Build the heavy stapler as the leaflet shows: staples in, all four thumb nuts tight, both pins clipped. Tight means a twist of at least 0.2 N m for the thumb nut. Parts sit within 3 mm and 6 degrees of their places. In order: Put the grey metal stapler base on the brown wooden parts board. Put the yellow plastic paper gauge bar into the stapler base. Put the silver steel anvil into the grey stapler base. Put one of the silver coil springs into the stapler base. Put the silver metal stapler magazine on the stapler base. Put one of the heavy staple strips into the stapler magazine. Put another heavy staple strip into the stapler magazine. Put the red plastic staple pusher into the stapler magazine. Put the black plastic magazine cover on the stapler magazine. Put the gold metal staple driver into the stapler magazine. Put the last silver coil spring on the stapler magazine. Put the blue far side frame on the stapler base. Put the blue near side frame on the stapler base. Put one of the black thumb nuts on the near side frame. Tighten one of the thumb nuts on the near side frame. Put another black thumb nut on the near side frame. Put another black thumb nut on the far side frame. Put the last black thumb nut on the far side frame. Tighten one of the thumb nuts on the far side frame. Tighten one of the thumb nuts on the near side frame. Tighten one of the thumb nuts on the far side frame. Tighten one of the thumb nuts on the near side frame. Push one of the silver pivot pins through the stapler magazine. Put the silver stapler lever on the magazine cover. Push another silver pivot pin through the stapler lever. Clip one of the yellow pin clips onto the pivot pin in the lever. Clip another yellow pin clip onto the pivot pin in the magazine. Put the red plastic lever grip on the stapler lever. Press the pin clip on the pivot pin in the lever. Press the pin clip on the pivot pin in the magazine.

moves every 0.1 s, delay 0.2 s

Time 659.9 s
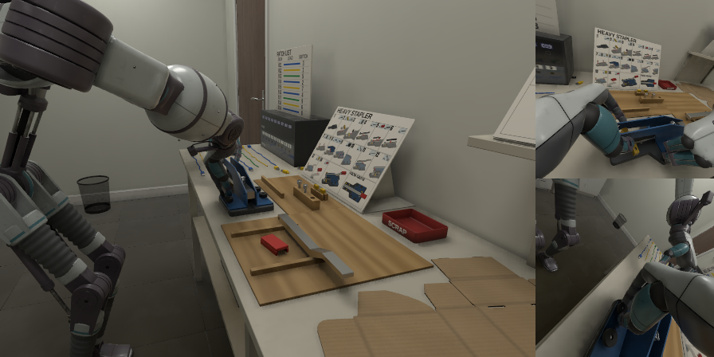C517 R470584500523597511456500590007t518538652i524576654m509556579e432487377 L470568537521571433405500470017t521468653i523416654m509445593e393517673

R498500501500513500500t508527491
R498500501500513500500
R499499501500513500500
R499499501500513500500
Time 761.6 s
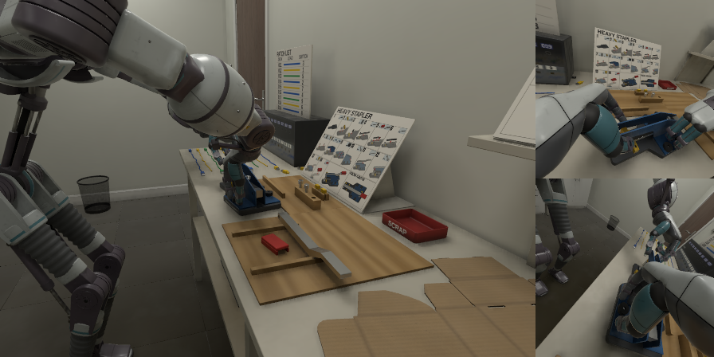C517 R481583487502600502465499594034t521531653i534586654m509585654e437478381 L470568537521571433405500470018t521468653i523416655m509445593e393516673

R500500499500492500500
R500500499500489501500
R499500500500486501500e510500510
R500500500500485500500
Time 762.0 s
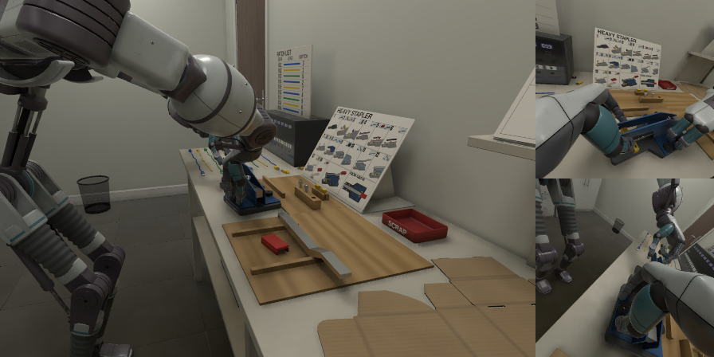C517 R481583487502600502457499590034t521531653i534586654m509585654e437478382 L470568537521571433405500470018t521468653i523416655m509445593e393516673

R500500500500485500500
R500500500500485500500
R500500500499486500500
R501500500499487500500e511498512
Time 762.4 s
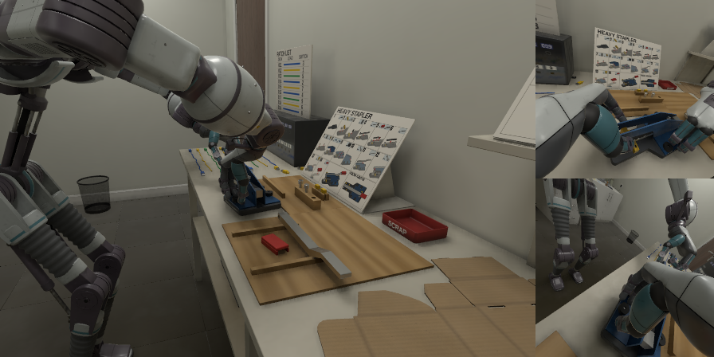C517 R480583487501600503439498579034t521531653i534586654m509585654e441479386 L470568537521571433405500470018t521468653i523416655m509445593e393516673

R501500500499490500500
R500500500500493500500
hold
hold
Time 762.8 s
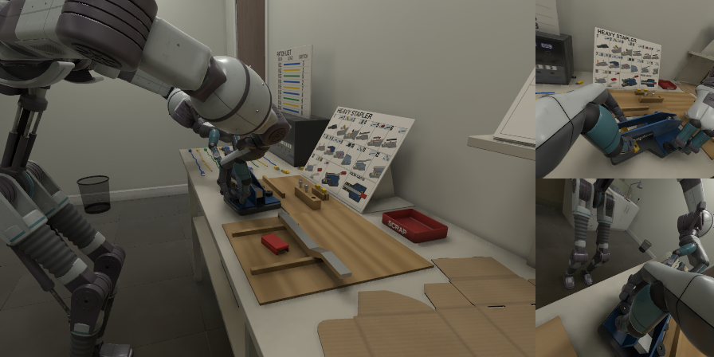C517 R481583487501600502427499569034t521531653i534586654m509585654e445479390 L470569537521571433405500470018t521468653i523416655m509445593e393516673

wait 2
Ri500499500
Rt500504500i500496500m500496500
Ri500496500
Ri500495500
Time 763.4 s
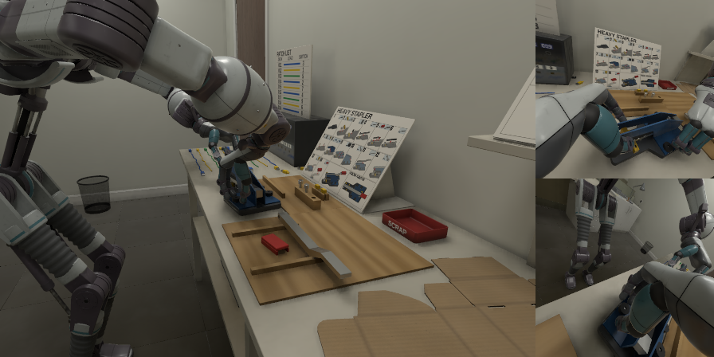C517 R480583487500600503426499567034t521531653i534585654m509585654e445479390 L470568537521571433405500470018t521468653i523416655m509445593e393516673

Rt500503500i500495500m500496500
Ri500495500
Rt500503500i500495500m500496500
Rt500503500i500495500m500501500
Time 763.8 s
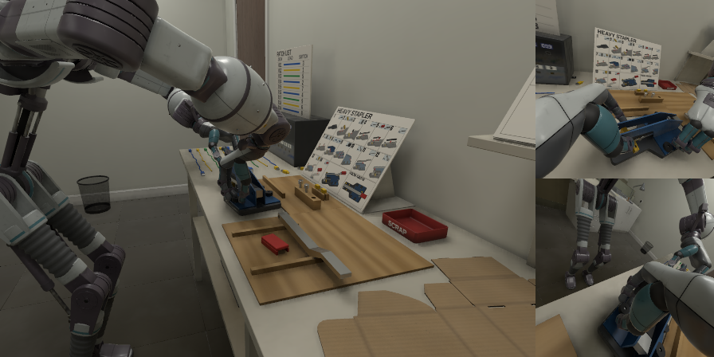C517 R480583486500600503426499567024t521535653i534579655m509580654e445479390 L470568537521571433405500470018t521468653i523416655m509445593e393516673

Rt500503500i500495500
Rt500503500i500497500
Rt500500501i500500499
Rt501507498i499495498m500496499
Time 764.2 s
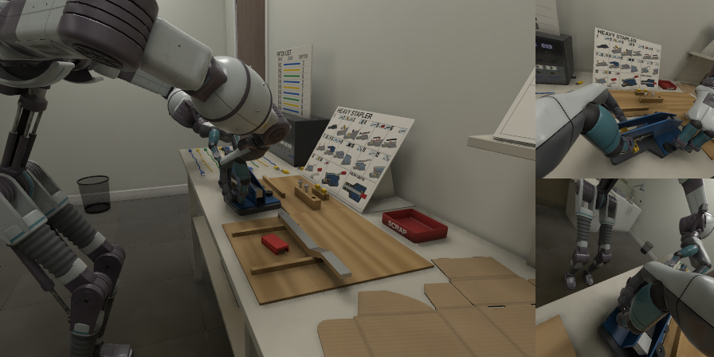C517 R480583487500600503426499567019t521538653i534575655m509580654e445479390 L470568537521571433405500470018t521468653i523416655m509445593e393516673

Rt502516495i498491497m500492497
Rt502522492i498487496m500489496
Rt501517495i498489497m500492497
Rt502519494i498488496m500491497
Rt502520493
Rt502523492i497486495m499489496
Rt503527490i497485494m499488495
Rt503528489i497484494m499487494
Rt502523492i498487495m500490496
R501499500499502500500t501518494i498489496m500492497
R501499500499506500500t502522492i498488495m499491496
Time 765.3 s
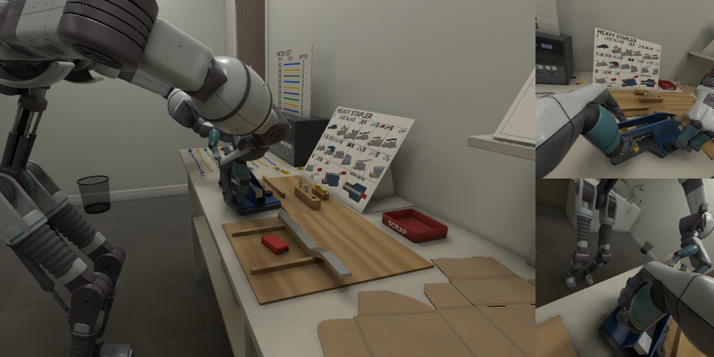C517 R480583486500600503426498567014t522541652i534573654m509577654e445480390 L470568537521571433405500470018t521468653i523416655m509445593e393516673

R500500500500509500500t502525491i497486495m499489495
R501500500501511500500t503528489i497485494m499487494
R501500500500512500500t503522492i497488496m500490496
R501500501500512500500t503520493i498489496m500491496e493496492
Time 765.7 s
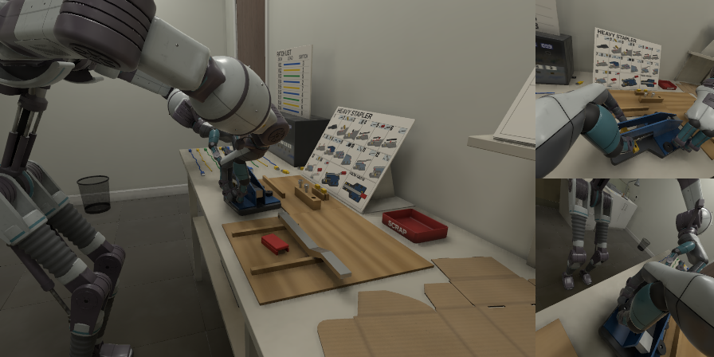C517 R480583486500600502431499572014t521541652i534573654m508577653e444480389 L470568537521571433405500470018t521468653i523416655m509445593e393516673

R501499501500510499500t504522492i497488496m500489496
Rt505526490i497486495m499488495
Rt506527489m499487494
hold
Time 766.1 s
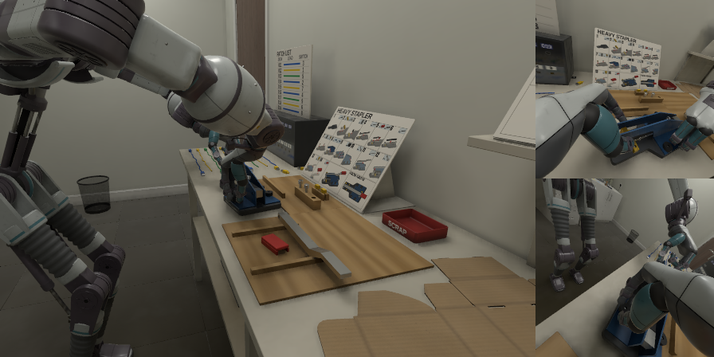C517 R480583486500600502443499582013t519541652i534572654m509578654e441479386 L470568537521571433405500470018t521468653i523416655m509445593e393516673

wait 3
Rt508527490i497486494
hold
hold
R501499501500504500500
R501499501500507500500
R500499501500509500500
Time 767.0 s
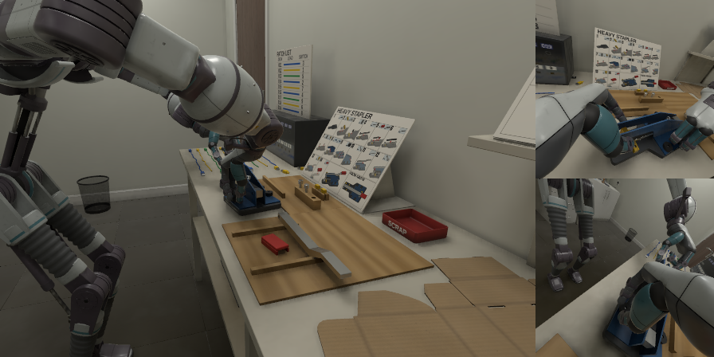C517 R480583486501600502444499583013t519542652i534572654m508578653e441479385 L470568537521571433405500470018t521468653i523416655m509445593e393516673

R501498501501508500500
R501498501501506500500
Rt510527490
R501499502500501499500
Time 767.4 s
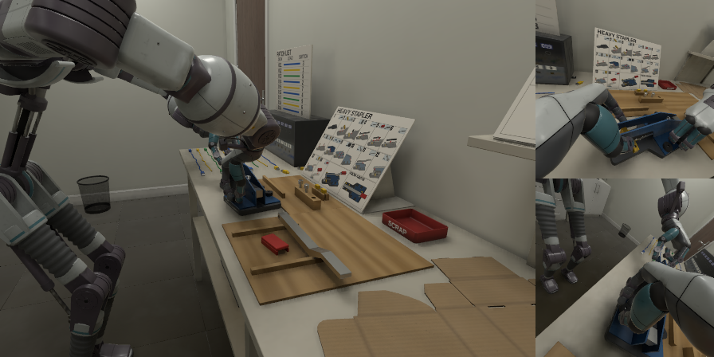C517 R480583486500600502453499588012t518542652i534572654m508578653e439479383 L470568537521571433405500470018t521468653i523416655m509445593e393516673

hold
hold
Rt511527489
hold
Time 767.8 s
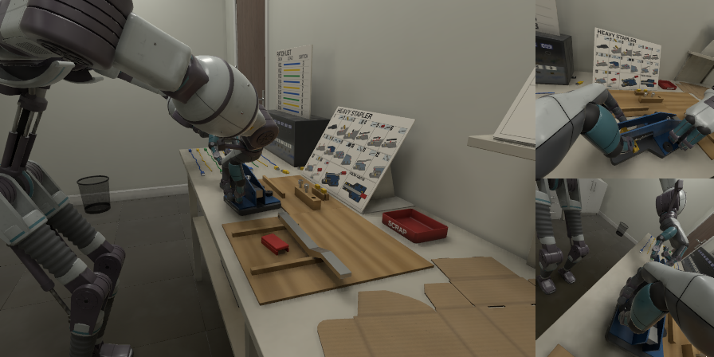C517 R480584486501600502454499589012t518542652i534571654m508578653e438479383 L470568537521571433405500470018t521468653i523416655m509445593e393516673

hold
hold
Rt512527490i497486495
R501498501500502500500
R501499502500505500500
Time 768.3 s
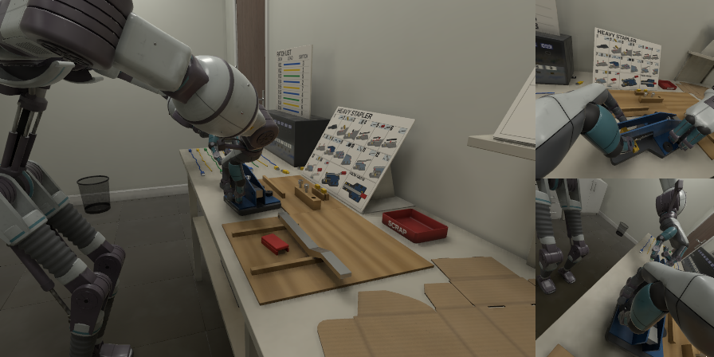C517 R480584486501600502454498589012t518542652i534572654m508578653e438479383 L470568537521571433405500470018t521468653i523416655m509445593e393516673

R501499502500508500500
R500499501500509499500e495495495
R500499501500508499500
R501499501500505500500
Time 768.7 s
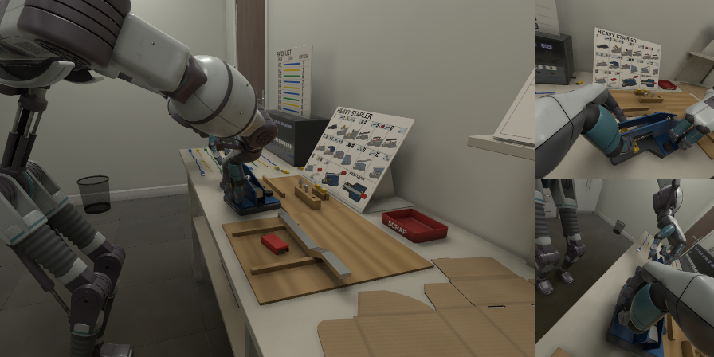C517 R480583486501600502459499591012t520542652i534572654m508577653e437479382 L470568537521571433405500470018t521468653i523416655m509445593e393516673

hold
hold
Rt512528489
hold
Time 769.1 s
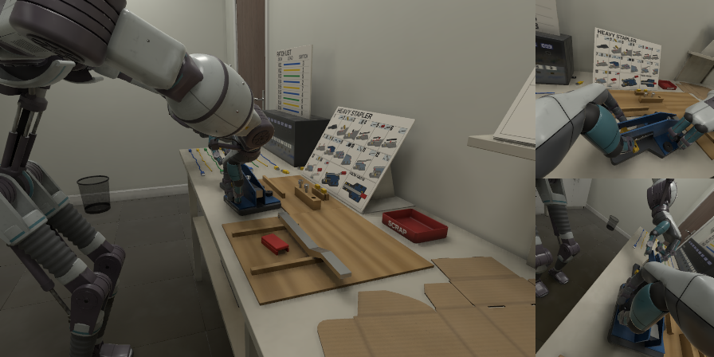C517 R480583486501600502465499594012t519542652i534572654m508577653e436478381 L470568537521571433405500470018t521468653i523416655m509445593e393516673

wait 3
Rt508517495i498491497m500492497
Rt501503499i500498499m500499499
Rt500499500i500501500m500501500
hold
Rt501500500i499501500m500501500
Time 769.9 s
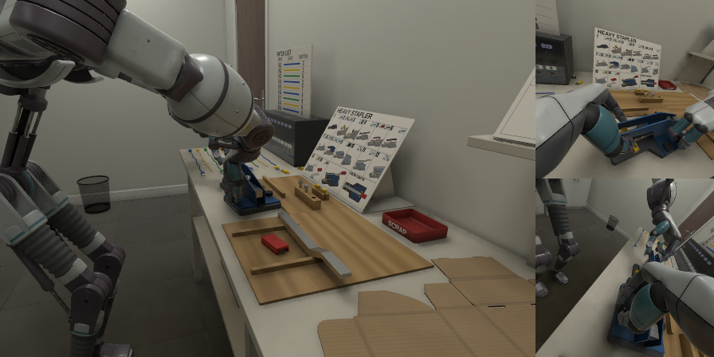C517 R480583486501600502466499594014t519540652i535572654m509578653e436478381 L470568537521571433405500470018t521468653i523416655m509445593e393516673

Rt501500500i499501500
Rt501497500i500504500m500504500
Rt502491500i500512499m500508500
Rt502491501i500513500m500508501
Rt501494501i499510500m500505501
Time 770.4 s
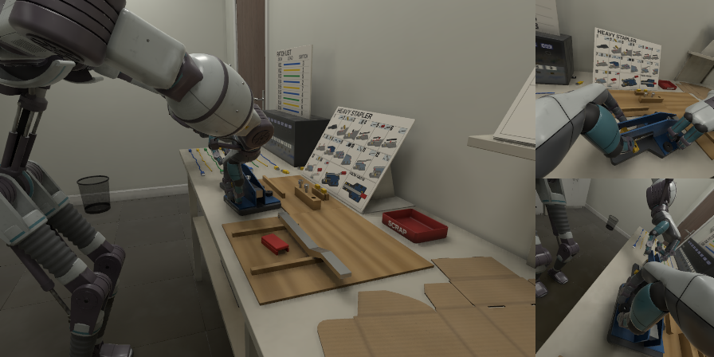C517 R480583487501600502466499594020t520538652i535576654m508581653e436478381 L470568537521571433405500470018t521468653i523416655m509445593e393516673

Ri499502501m500501501
Rm501498500
hold
Ri500499500
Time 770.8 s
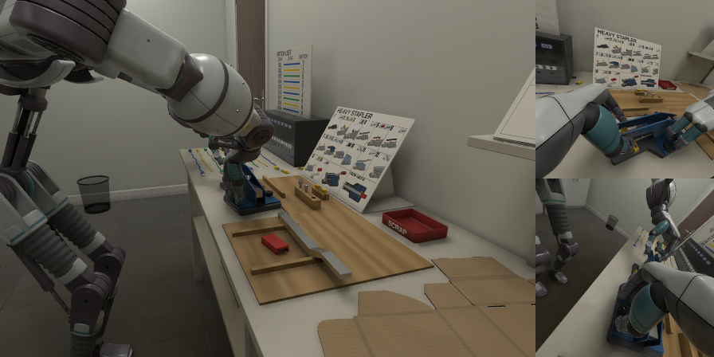C517 R480583487501600502466499594036t521530653i534587654m509587654e436478381 L470568537521571433405500470018t521468653i523416655m509445593e393516673

Rm500499500
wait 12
R500500500500498500500
R500500500500495500500
R500500501500491500500
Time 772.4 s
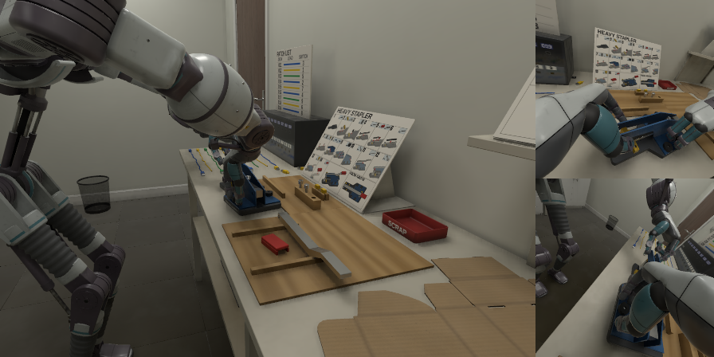C517 R480583487501600502466499594035t521530653i534586655m509585654e436478381 L470568537521571433405500470018t521468653i523416655m509445593e393516673

R500501501500487500500
R501501500500485500500e510501511
R501500500500484500500
R501500500500484500500
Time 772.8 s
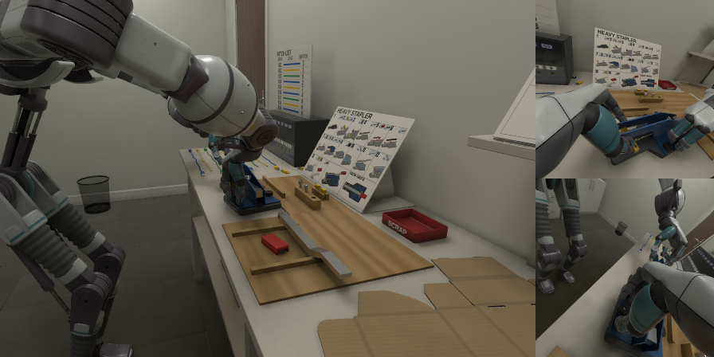C517 R480583487501600502453498588035t521530653i534586655m509585654e438479383 L470568537521571433405500470018t521468653i523416655m509445593e393516673

R499502501500483500500
R501500501499484500500
R501500500499485500500e512498513
R500500500499489500500
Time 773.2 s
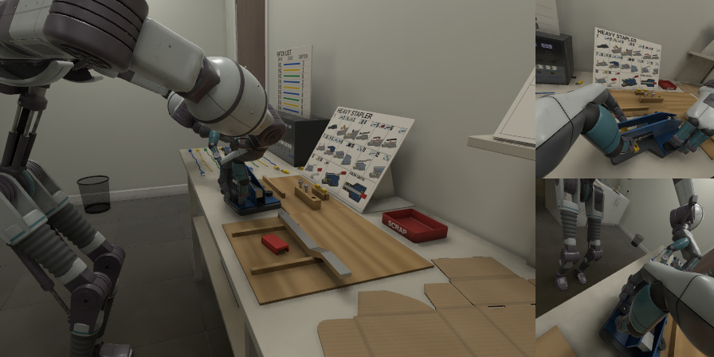C517 R480583487501600503434498575034t521530653i534586655m509585654e442480387 L470568537521571433405500470018t521468653i523416655m509445593e393516673

R500501500500493500500
hold
hold
R500500500499500500500
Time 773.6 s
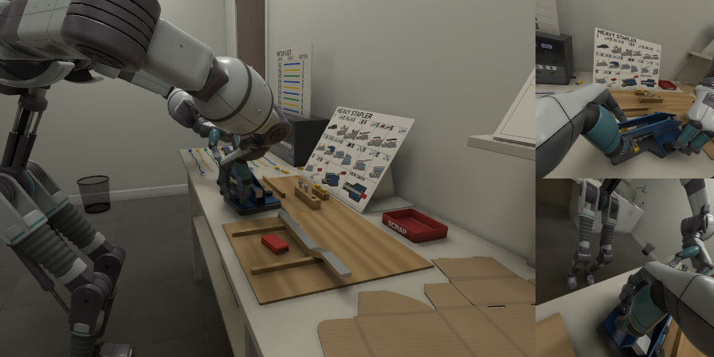C517 R481583487500600503424498565034t521530653i534586655m509585654e446480391 L470568537521571433405500470018t521468653i523416655m509445593e393516673

hold
Rt501501500
Rt500503500i500496500m500497500
Rt500505500i500495500m500496500
